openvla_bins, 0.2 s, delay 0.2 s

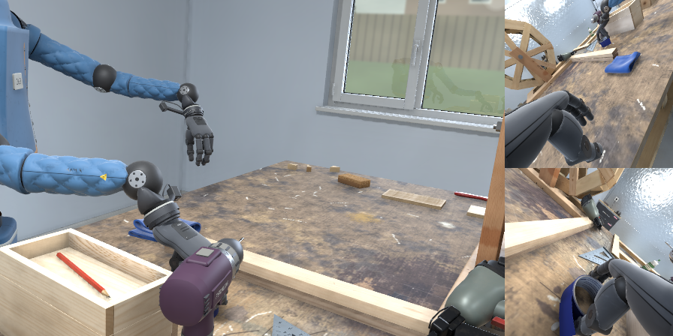R -100 222 867, -3 98 20, 89 12 -45, 73, tips 17 5 124, 28 96 126, 6 93 125, -13 42 57. L -177 -29 1535, -7 97 22, -58 -22 79, 42, tips 17 -17 124, 26 -76 125, 6 -76 125, -13 -41 67. Camera 453, 7 -97 -22

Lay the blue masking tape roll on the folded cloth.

129 113 125 128 128 128 152 128 128 128 128 128 128 128 128 128 128 128 128 128 128 128 128 128 128 113 128 128 128 128 128 128 128 128 128 128 128 128
